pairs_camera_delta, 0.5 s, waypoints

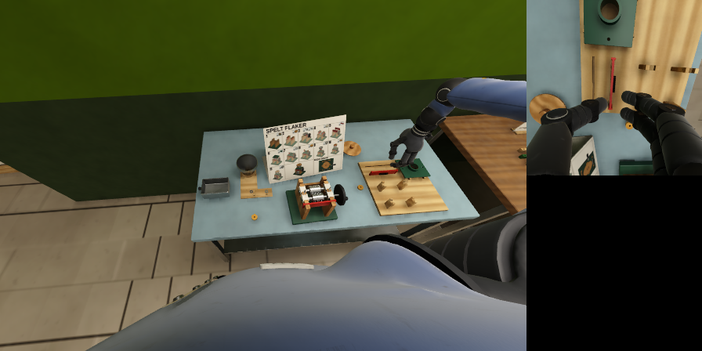R 641 -77 949, 0 57 82, 9 82 -56, 21, tips 0 -23 177, 15 21 178, -15 21 178. Base. Camera 895, -1 -54 -84

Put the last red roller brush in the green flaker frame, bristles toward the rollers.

position x=+8 y=+40 z=+72 rotation rx=+0.7 ry=+0.4 rz=+0.1 grip=+1 thumb thumb_x=+0 thumb_y=+0 thumb_z=+0 index index_x=+0 index_y=-1 index_z=+0 middle middle_x=+0 middle_y=+0 middle_z=+0 | base forward=+0 left=+0 turn_left=+0.0
